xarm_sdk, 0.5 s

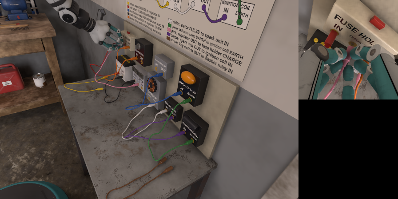R 748 11 225, 76 -20 -62, -43 -87 -24, 19, tips 0 -17 146, 17 -5 147, 10 14 147, -10 14 147, -16 -6 147. Base. Camera 216 -711 553, 59 55 -59, 71 -70 5
arm.set_servo_cartesian([748.3, 10.9, 225.4, -159.2, -48.2, -42.2])
arm.set_gripper_position(100)
arm.move_thumb(0.0, -17.2, 146.4)
arm.move_index(16.7, -5.2, 146.6)
arm.move_middle(10.3, 14.5, 146.7)
arm.move_ring(-9.9, 13.7, 146.6)
arm.move_little(-16.2, -6.1, 146.9)
base.move(0.0, 0.0, 0.0)

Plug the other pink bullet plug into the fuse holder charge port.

arm.set_servo_cartesian([749.7, 10.6, 222.1, -156.3, -51.2, -43.9])
arm.set_gripper_position(102)
arm.move_thumb(0.0, -17.1, 145.7)
arm.move_index(16.8, -5.3, 146.6)
arm.move_middle(10.4, 14.5, 146.7)
arm.move_ring(-10.0, 14.0, 146.8)
arm.move_little(-17.0, -5.1, 146.9)
